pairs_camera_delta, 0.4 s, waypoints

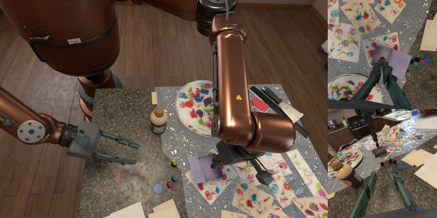R -108 146 559, 81 37 45, -11 86 -50, 40. L 183 177 566, -8 49 87, -98 14 -17, 5. Camera 684, 7 -50 -87

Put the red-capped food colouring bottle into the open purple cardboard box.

R: position x=+0 y=+0 z=+0 rotation rx=+0.0 ry=+0.0 rz=-0.1 | L: position x=-1 y=+4 z=+10 rotation rx=-0.1 ry=+0.0 rz=+0.1 grip=-5
